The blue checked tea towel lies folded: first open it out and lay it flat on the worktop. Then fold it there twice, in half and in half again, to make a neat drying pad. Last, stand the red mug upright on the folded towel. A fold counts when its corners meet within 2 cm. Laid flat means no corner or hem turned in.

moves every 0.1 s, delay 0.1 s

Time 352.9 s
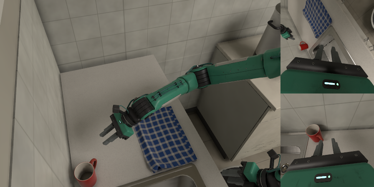C548 R458708367428560466455497589030e566690446 L574702333444574537562567459028e607607238

R508486465500494495500
R507489475500495497500
R505492485500497498500
R504496493
R502497498
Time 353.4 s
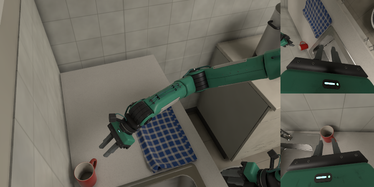C548 R460704355434564461449500586030e562688439 L574702333444574537562567459028e607607238

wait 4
R501499500
hold
hold
R501500499500500500515
R497505497
R492512494500500500539
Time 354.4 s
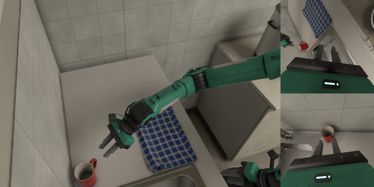C548 R460704355434564461449500586034e562688439 L574702333444574537562567459028e607607238

R487519491
R483524489500500500534
R482526488
R481527488500500501516
R477528486
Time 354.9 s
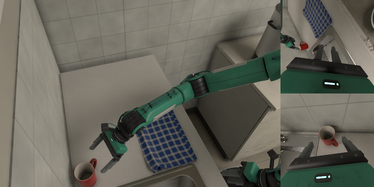C548 R451716350435565460449500586109e560688427 L574702333444574537562567459028e607607238

R474530483
R474527483
R477522485
R483515489
R489510493
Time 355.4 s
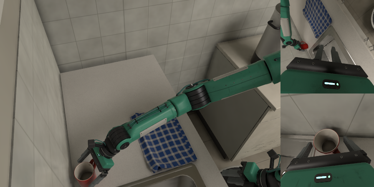C548 R439730343434564460448500586110e556683409 L574702333444574537562567459028e607607238

R495505498
hold
hold
R503497501501500500460
R503498501501500500460
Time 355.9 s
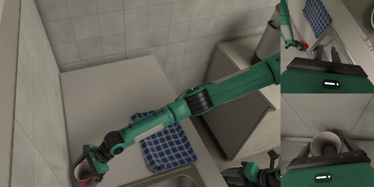C548 R435734341434564460449500586109e555679400 L574702333444574537562567459028e607607238

R503498500500500500460
hold
hold
hold
R505487501
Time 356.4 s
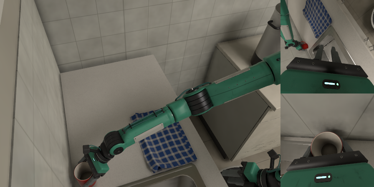C548 R435733341434564461448500586079e555678400 L574702333444574537562567459028e607607238

R508475503
R516462509
R526460515
R536471522e510515552
R542484527e515517554
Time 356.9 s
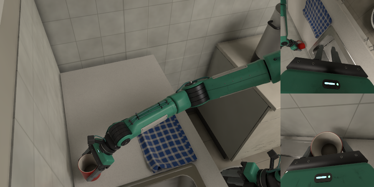C548 R445719346434564461449500586079e558685421 L574702333444574537562567459028e607607238

R545495529e520519551
R546498528e522517548
R546498528499500500500
R546497529
R546497529
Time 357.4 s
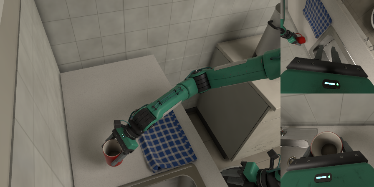C548 R466718360434564461449500586079e567693443 L574702333444574537562567459028e607607238

R545497529
R545497529
R546497529
R546497529
R546497529e527487541
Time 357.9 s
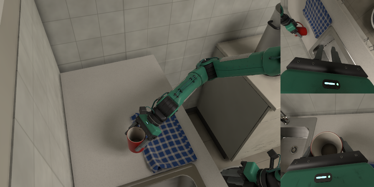C548 R489717375434564461449500586079e582694466 L574702333444574537562567459028e607607238

R546497529
R545498529
R543504527500500499500
R539510524
R528517517
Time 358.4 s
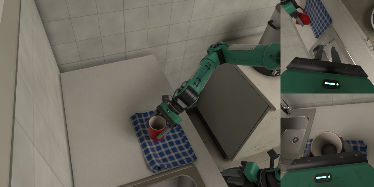C548 R513719391434565461449500586079e600685490 L574702333444574537562567459028e608607238

R518521510
R510521505
R506516503
R503508502
hold
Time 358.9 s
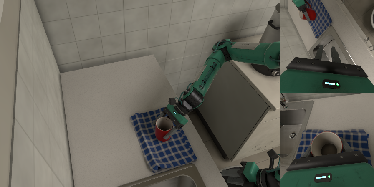C548 R518728394434565461449500586079e606685493 L574702333444574537562567459028e608607238

hold
R502498499
hold
R502500499
R502501500
R501501500
R501501499
